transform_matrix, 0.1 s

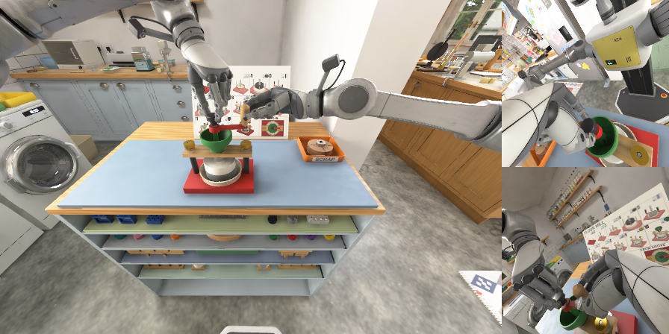R 555 17 220, -22 92 -32, 97 23 0, 16, tips 15 31 134, 26 64 136, 7 64 135, -12 46 60. L 531 98 223, -1 0 -100, 64 77 -1, 15, tips 15 -28 134, 18 -69 135, 7 -49 68, -11 -46 60. Camera 141 1 381, 77 1 -63, 2 -100 0
right matrix: -0.070 0.972 -0.224 0.555 0.310 0.235 0.921 0.017 0.948 -0.005 -0.318 0.220; gripper: 0.016; thumb: 0.015 0.031 0.134; index: 0.026 0.064 0.136; middle: 0.007 0.064 0.135; ring: -0.012 0.046 0.060
left matrix: -0.768 0.640 -0.006 0.531 0.640 0.768 -0.004 0.098 0.002 -0.007 -1.000 0.223; gripper: 0.015; thumb: 0.015 -0.028 0.134; index: 0.018 -0.069 0.135; middle: 0.007 -0.049 0.068; ring: -0.011 -0.046 0.060

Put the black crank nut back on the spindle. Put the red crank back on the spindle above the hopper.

right matrix: -0.070 0.972 -0.224 0.555 0.310 0.235 0.921 0.016 0.948 -0.005 -0.318 0.220; gripper: 0.002; thumb: 0.016 0.056 0.126; index: 0.023 0.049 0.130; middle: 0.006 0.055 0.131; ring: -0.011 0.046 0.060
left matrix: -0.768 0.640 -0.007 0.531 0.640 0.768 -0.003 0.098 0.004 -0.007 -1.000 0.223; thumb: 0.015 -0.027 0.134; index: 0.018 -0.070 0.135; middle: 0.007 -0.048 0.068
